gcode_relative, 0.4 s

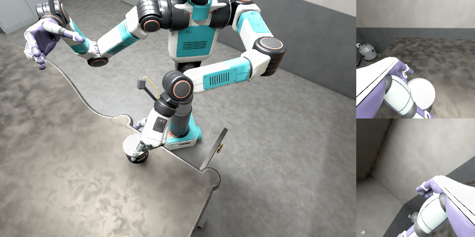R 337 -456 1318, 74 67 0, 67 -74 11, 93, tips 15 -10 122, 21 103 119, 4 105 123, -13 105 119, -28 101 98. L 522 -308 1098, -16 -52 -84, -97 22 4, 60, tips 15 7 123, 16 -103 119, 6 -35 85, -9 -30 74, -18 -31 68. Camera 796 -270 1630, -53 17 -83, 21 98 7

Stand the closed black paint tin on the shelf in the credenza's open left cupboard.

T1 G91 G1 X33.5 Y19.2 Z-47.3 A-2.3 B4.4 C1.9 S93.1
T2 G91 G1 X3.2 Y22.0 Z19.8 A0.0 B0.0 C0.0 S64.8
T2 M100 (thumb) 0.0 -3.3 1.0
T2 M100 (index) 0.6 1.5 0.5
T2 M100 (ring) 0.2 -1.1 3.8
